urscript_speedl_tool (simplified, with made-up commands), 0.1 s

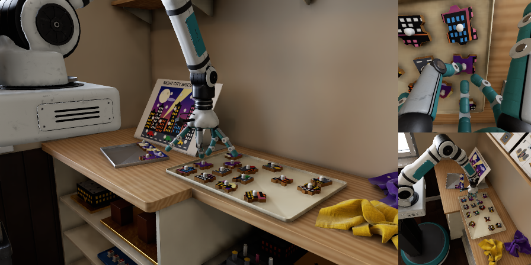R 15 317 1040, 0 100 0, 26 0 97, 24, tips 0 -20 147, 113 -36 129, 12 16 147, -12 16 147, -112 -37 129. Base. Camera 371, 0 23 97, 100 0 0

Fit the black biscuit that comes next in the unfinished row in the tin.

speedl(in_tool([0.002, -0.006, 0.040, 0.00, 0.00, 0.00]), a=5)
rq_move(217)
set_thumb([0.000, 0.000, 0.000])
set_index([0.000, 0.000, 0.000])
set_middle([0.000, 0.000, 0.000])
set_ring([0.000, 0.000, 0.000])
set_little([0.000, 0.000, 0.000])
set_base([0.000, 0.000, 0.00])
